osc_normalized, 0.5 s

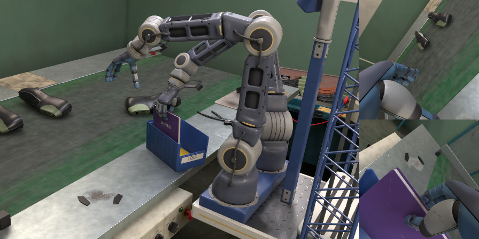R 592 -55 189, 0 -4 -100, 16 99 -4, 7, tips 12 30 103, 17 50 105, 4 49 105, -10 48 102. L 604 208 390, 0 0 -100, -100 0 0, 81, tips 13 10 103, 18 -89 104, 3 -89 105, -11 -90 102. Camera -235 1283 854, 46 -80 -39, -84 -53 9

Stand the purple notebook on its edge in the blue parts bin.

[0.011, 0.026, -0.001, -0.031, 0.011, 0.002, 1.00, -0.019, -0.180, 0.088, 0.003, 0.117, 0.050, -0.001, 0.054, 0.026, -0.002, 0.020, 0.007, 0.002, -0.002, 0.000, 0.000, 0.000, 0.000, -1.00, 0.000, 0.000, 0.000, 0.000, 0.000, 0.000, 0.000, 0.000, 0.000, 0.000, 0.000, 0.000]
